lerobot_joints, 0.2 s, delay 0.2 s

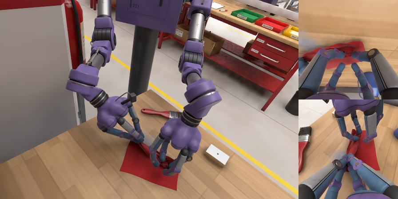R joints 46 -16 53 69 -105 94, 724 121 953, 5 75 -66, 67 -51 -53, 0, tips 0 -9 183, 11 -2 184, 1 7 182, -11 -2 183. L joints 45 2 65 49 -113 -37, 792 236 933, 30 -17 -94, -22 94 -24, 36, tips 0 28 179, 28 0 178, 0 -28 179, -28 0 179. Camera 1151 152 1506, -76 -3 -65, -18 97 16
{"right_j1.pos": 45.7, "right_j2.pos": -16.3, "right_j3.pos": 53.3, "right_j4.pos": 68.5, "right_j5.pos": -104.5, "right_j6.pos": 94.5, "right_grip.pos": 0, "right_thumb_x.pos": 0.0, "right_thumb_y.pos": -8.7, "right_thumb_z.pos": 183.0, "right_index_x.pos": 10.7, "right_index_y.pos": -1.8, "right_index_z.pos": 184.0, "right_middle_x.pos": 1.4, "right_middle_y.pos": 6.7, "right_middle_z.pos": 182.4, "right_ring_x.pos": -11.5, "right_ring_y.pos": -2.2, "right_ring_z.pos": 183.3, "left_j1.pos": 45.1, "left_j2.pos": 2.4, "left_j3.pos": 65.1, "left_j4.pos": 49.3, "left_j5.pos": -113.3, "left_j6.pos": -36.8, "left_grip.pos": 18, "left_thumb_x.pos": 0.0, "left_thumb_y.pos": 27.6, "left_thumb_z.pos": 178.6, "left_index_x.pos": 27.9, "left_index_y.pos": -0.1, "left_index_z.pos": 178.4, "left_middle_x.pos": -0.3, "left_middle_y.pos": -27.9, "left_middle_z.pos": 178.8, "left_ring_x.pos": -27.7, "left_ring_y.pos": -0.3, "left_ring_z.pos": 178.9}

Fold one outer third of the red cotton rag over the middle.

{"right_j1.pos": 45.7, "right_j2.pos": -16.3, "right_j3.pos": 53.3, "right_j4.pos": 68.5, "right_j5.pos": -104.5, "right_j6.pos": 94.5, "right_grip.pos": 0, "right_thumb_x.pos": 0.0, "right_thumb_y.pos": 27.1, "right_thumb_z.pos": 159.6, "right_index_x.pos": -38.5, "right_index_y.pos": 0.3, "right_index_z.pos": 148.3, "right_middle_x.pos": -0.2, "right_middle_y.pos": -38.6, "right_middle_z.pos": 148.7, "right_ring_x.pos": 34.4, "right_ring_y.pos": 0.3, "right_ring_z.pos": 148.1, "left_j1.pos": 44.1, "left_j2.pos": 2.6, "left_j3.pos": 65.9, "left_j4.pos": 49.3, "left_j5.pos": -113.1, "left_j6.pos": -37.0, "left_grip.pos": 11, "left_thumb_x.pos": 0.0, "left_thumb_y.pos": 20.6, "left_thumb_z.pos": 178.6, "left_index_x.pos": 21.5, "left_index_y.pos": -0.1, "left_index_z.pos": 178.6, "left_middle_x.pos": -0.3, "left_middle_y.pos": -19.8, "left_middle_z.pos": 179.0, "left_ring_x.pos": -18.6, "left_ring_y.pos": -0.3, "left_ring_z.pos": 179.2}
